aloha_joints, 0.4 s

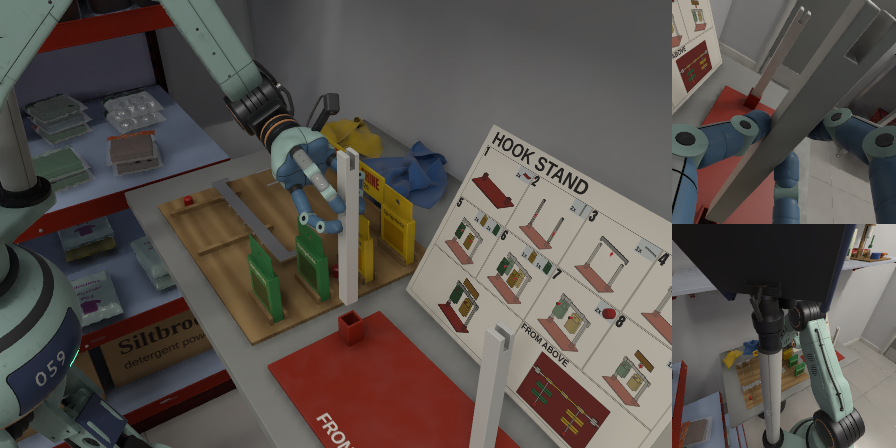R joints -45 33 115 -88 81 -117, 470 151 240, 71 -67 -24, -68 -73 1, 24, tips 0 -18 147, 16 12 147, -18 13 147. Torso joints 280. Base. Camera 641 -471 672, -23 78 -58, 97 25 -4
[-0.786, 0.580, 2.015, -1.535, 1.422, -2.037, 0.17, 0.000, -0.018, 0.147, 0.016, 0.012, 0.147, -0.018, 0.013, 0.147, 0.280, 0.000, 0.000, 0.000]

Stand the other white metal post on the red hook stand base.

[-0.778, 0.612, 2.021, -1.554, 1.406, -1.993, 0.07, 0.000, 0.000, 0.138, 0.012, 0.000, 0.143, -0.013, 0.000, 0.143, 0.280, 0.000, 0.000, 0.000]
